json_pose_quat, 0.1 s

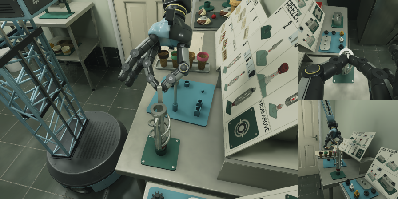R 613 -305 278, -15 -79 -59, -99 15 5, 0, tips 0 -12 175, 30 94 176, 0 8 177, -30 95 176. Camera 655 -671 588, -15 69 -71, 99 13 -8
{"arm": {"position": [0.613, -0.305, 0.278], "rotation": [0.358, 0.591, -0.668, 0.276], "gripper": 0.000, "thumb": [0.000, -0.012, 0.175], "index": [0.030, 0.094, 0.176], "middle": [0.000, 0.008, 0.177], "ring": [-0.030, 0.095, 0.176]}}

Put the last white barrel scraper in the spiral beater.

{"arm": {"position": [0.613, -0.304, 0.245], "rotation": [0.357, 0.591, -0.668, 0.277], "gripper": 0.001, "thumb": [0.000, 0.014, 0.161], "middle": [0.000, -0.031, 0.151]}}
